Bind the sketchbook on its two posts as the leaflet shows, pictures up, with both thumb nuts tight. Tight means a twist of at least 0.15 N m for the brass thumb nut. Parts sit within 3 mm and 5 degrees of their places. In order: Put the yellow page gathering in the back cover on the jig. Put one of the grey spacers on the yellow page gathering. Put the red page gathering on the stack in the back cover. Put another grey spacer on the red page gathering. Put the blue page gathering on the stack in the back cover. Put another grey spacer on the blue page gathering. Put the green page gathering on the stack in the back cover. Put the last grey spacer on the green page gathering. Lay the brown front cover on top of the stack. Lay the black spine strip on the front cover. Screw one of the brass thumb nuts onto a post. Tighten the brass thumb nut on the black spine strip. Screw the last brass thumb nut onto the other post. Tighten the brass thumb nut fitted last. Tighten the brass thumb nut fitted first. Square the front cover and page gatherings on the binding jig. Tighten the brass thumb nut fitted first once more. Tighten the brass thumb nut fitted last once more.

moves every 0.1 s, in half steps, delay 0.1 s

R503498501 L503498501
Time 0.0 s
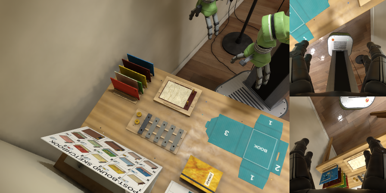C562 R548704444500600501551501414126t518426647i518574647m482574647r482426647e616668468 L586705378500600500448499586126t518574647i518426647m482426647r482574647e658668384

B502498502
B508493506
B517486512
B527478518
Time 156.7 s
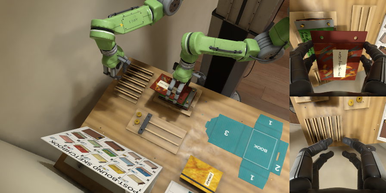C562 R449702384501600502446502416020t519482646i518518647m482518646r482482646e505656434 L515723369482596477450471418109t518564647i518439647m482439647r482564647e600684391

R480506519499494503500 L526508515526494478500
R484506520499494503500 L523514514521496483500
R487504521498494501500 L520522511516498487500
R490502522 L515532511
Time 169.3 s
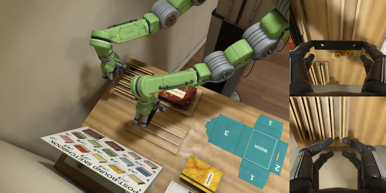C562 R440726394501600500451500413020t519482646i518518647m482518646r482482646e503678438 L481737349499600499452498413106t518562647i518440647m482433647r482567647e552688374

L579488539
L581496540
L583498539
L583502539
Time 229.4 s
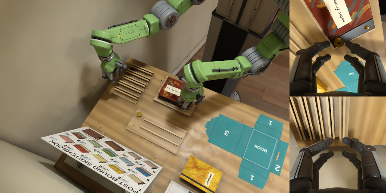C562 R440726394500600501451501413020t519482646i518518647m482518646r482482646e503679438 L528737359501600501585499552034t518525647i518475647m482475646r482525647e594701387

R503494501 L503500501
R503486501e500486500 Le503498501
R503478501e500476500 Le505492502
R502470499e499472498 L502500499e505490502
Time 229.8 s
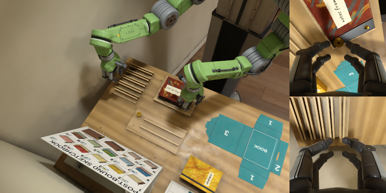C562 R440724394500600501451501413020t519482646i518518647m482518646r482482646e503678438 L528737359501600501585499552034t518525647i518475647m482475646r482525647e594701387

R503468501e497476499 Le503492501
R503474501e497482499 Le503496501
R501486502e499490498 Le503496501
R500492500e499494498 Le503496501
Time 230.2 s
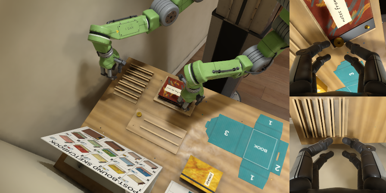C562 R440719394500600501451501413020t519482646i518518647m482518646r482482646e503673438 L528737359501600501585499552034t518525647i518475647m482475646r482525647e595699388

R502494499 Le503490501
R503488501
R503490501
hold
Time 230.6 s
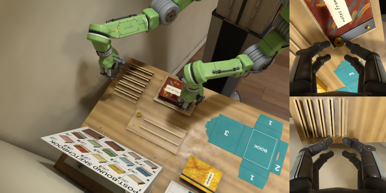C562 R440718394500600501451501413020t519482646i518518647m482518646r482482646e503672438 L528737359501600501585499552034t518525647i518475647m482475646r482525647e595698388

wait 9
L501500502
hold
hold
L503498501
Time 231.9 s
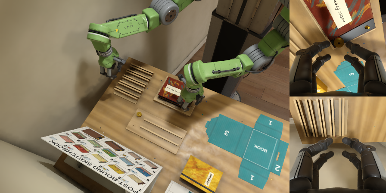C562 R440718394500600501451501413020t519482646i518518647m482518646r482482646e503671438 L528737359501600501585499552034t518525647i518475647m482475646r482525647e595698388

hold
L503500501
R503494501
R503486501e499486498 Le500494500
R503476501e499476498 Le505484502
R503468501e500468500 L502500499e505480502
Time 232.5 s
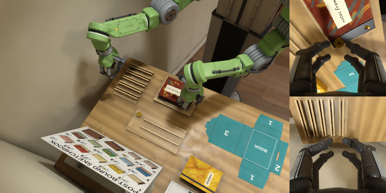C562 R440716394500600501451501413020t519482646i518518647m482518646r482482646e503670438 L528737359501600501585499552034t518525647i518475647m482475646r482525647e595697388

R503464501e499468498 L503502501e505482502
R503464501e499470498 Le505486502
R503472501e499478498 Le505486502
R503480501e499482498 Le503488501
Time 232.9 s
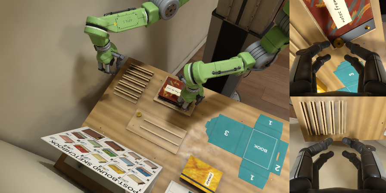C562 R440709394500600500451500413020t519482646i518518647m482518646r482482646e503664438 L528738359501600501585499552034t518525647i518475647m482475646r482525647e596694388

R501484502e499486498 Le503490501
R501488502e499488498 Le503492501
R503490501e499490498 L503498501e503492501
R503490501e500490500 Le500492500
